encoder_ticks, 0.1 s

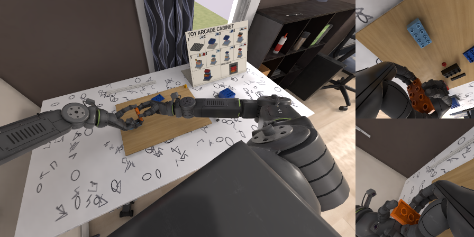R joints 29 59 -57 113 151 -6 6, 479 -91 851, 0 100 0, 97 0 -26, 26, tips 12 17 104, 19 55 105, 5 56 105, -9 36 47, -18 35 43. L joints 85 29 -107 94 138 -35 129, 476 -82 853, 0 -100 0, 26 0 97, 59, tips 13 -5 104, 20 -77 106, 5 -77 105, -9 -34 55, -18 -33 49. Torso joints 619. Base. Head -33 55. Camera 114 -41 1279, 48 -32 -82, -55 -84 0
2379,2720,1396,3332,3765,1981,2114,26,12,17,104,19,55,105,5,56,105,-9,36,47,-18,35,43,3018,2379,835,3118,3616,1651,3510,59,13,-5,104,20,-77,106,5,-77,105,-9,-34,55,-18,-33,49,619,0,0,2048,1670,2669

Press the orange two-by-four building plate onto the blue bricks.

2379,2720,1396,3332,3765,1981,2114,11,14,40,97,18,43,101,4,45,101,-9,36,47,-18,35,43,3018,2379,835,3118,3616,1651,3510,43,14,-29,102,19,-64,105,5,-64,104,-9,-34,51,-17,-33,46,619,0,0,2048,1670,2669
